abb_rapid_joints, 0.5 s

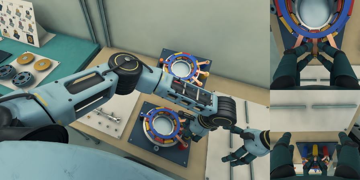R joints 81 86 -106 123 -92 60 36, 351 -291 987, 0 26 -97, -100 1 0, 112, tips 19 -66 132, 19 66 131, -19 66 131, -19 -66 131. L joints 76 -14 -102 73 79 -83 -92, 353 -134 970, 0 9 -100, 100 -2 -1, 8, tips 19 13 131, 19 -12 131, -19 -13 132, -19 13 131. Torso joints 842. Base. Camera 119 23 1529, 51 21 -83, 38 -93 0
T_ROB_R: MoveAbsJ [80.7,85.7,-106.0,123.4,-92.4,60.3,35.7], vmax, fine, tool0;
T_ROB_R: g_MoveTo 111.7;
T_ROB_R: Set_thumb [18.9,-66.4,131.5];
T_ROB_R: Set_index [18.6,65.7,131.4];
T_ROB_R: Set_middle [-18.6,65.7,131.4];
T_ROB_R: Set_ring [-18.6,-65.9,131.1];
T_ROB_L: MoveAbsJ [75.6,-13.7,-102.2,73.0,79.0,-82.7,-91.9], vmax, fine, tool0;
T_ROB_L: g_MoveTo 8.1;
T_ROB_L: Set_thumb [18.8,12.5,131.3];
T_ROB_L: Set_index [18.6,-11.8,130.8];
T_ROB_L: Set_middle [-18.6,-13.2,131.7];
T_ROB_L: Set_ring [-18.6,13.3,131.1];
Set_torso [841.9];
Set_base [0.0,0.0,0.0];

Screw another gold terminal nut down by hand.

T_ROB_R: MoveAbsJ [80.7,85.7,-106.0,123.3,-92.4,60.3,35.6], vmax, fine, tool0;
T_ROB_R: Set_thumb [19.0,-66.3,131.6];
T_ROB_R: Set_index [18.6,65.6,131.5];
T_ROB_R: Set_middle [-18.6,65.6,131.5];
T_ROB_R: Set_ring [-18.6,-66.6,131.2];
T_ROB_L: MoveAbsJ [76.7,-14.1,-103.5,72.6,78.3,-81.2,-117.5], vmax, fine, tool0;
T_ROB_L: g_MoveTo 8.3;
T_ROB_L: Set_thumb [18.8,12.7,130.7];
T_ROB_L: Set_index [18.6,-12.1,131.0];
T_ROB_L: Set_middle [-18.6,-10.3,130.8];
T_ROB_L: Set_ring [-18.6,10.3,130.1];
Set_base [0.2,0.1,0.0];
